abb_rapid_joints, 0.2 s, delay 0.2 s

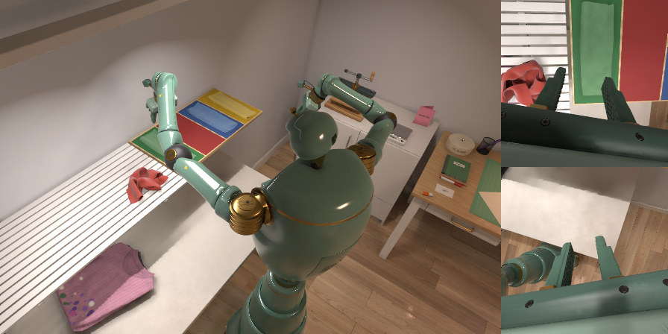R joints 76 70 -53 117 129 -100 28, 420 -275 1371, 32 38 -87, 77 -64 0, 30. L joints 90 19 -49 49 95 -127 71, 647 263 1399, 34 5 -94, 15 -99 0, 49. Torso joints 569. Base. Camera -499 643 2302, 57 -43 -70, -54 -84 8
T_ROB_R: MoveAbsJ [76.0,70.2,-52.8,117.4,129.1,-100.1,27.7], vmax, fine, tool0;
T_ROB_R: g_MoveTo 30.0;
T_ROB_L: MoveAbsJ [90.1,19.2,-48.7,48.9,95.0,-126.8,71.3], vmax, fine, tool0;
T_ROB_L: g_MoveTo 49.3;
Set_torso [569.1];
Set_base [0.0,0.0,0.0];

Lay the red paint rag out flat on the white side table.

T_ROB_R: MoveAbsJ [76.1,70.1,-52.8,117.3,129.1,-100.1,27.8], vmax, fine, tool0;
T_ROB_L: MoveAbsJ [90.1,19.2,-48.7,48.6,94.8,-126.7,71.1], vmax, fine, tool0;
Set_base [19.7,-73.2,12.7];
